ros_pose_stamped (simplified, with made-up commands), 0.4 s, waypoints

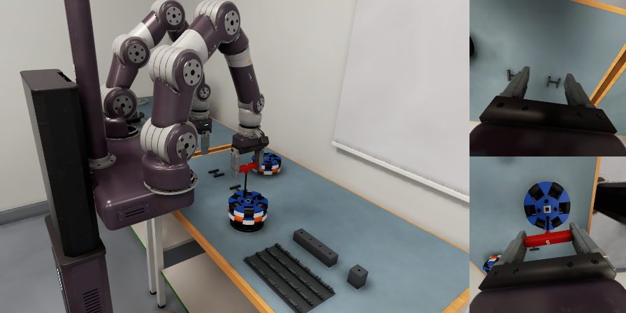R 365 -100 189, 0 0 -100, -100 -3 0, 83. L 356 187 163, 0 0 -100, 1 100 0, 70. Base. Camera -246 -859 669, 54 73 -41, 81 -58 4
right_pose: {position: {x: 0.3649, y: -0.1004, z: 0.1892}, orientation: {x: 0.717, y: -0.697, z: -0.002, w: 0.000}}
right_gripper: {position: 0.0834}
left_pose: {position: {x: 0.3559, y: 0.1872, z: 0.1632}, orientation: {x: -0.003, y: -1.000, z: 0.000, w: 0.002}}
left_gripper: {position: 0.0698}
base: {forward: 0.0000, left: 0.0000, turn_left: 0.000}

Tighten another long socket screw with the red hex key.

right_pose: {position: {x: 0.3635, y: -0.0993, z: 0.1883}, orientation: {x: 0.324, y: -0.946, z: 0.000, w: 0.004}}
right_gripper: {position: 0.0735}
left_pose: {position: {x: 0.3559, y: 0.1871, z: 0.1632}, orientation: {x: -0.003, y: -1.000, z: 0.000, w: 0.003}}
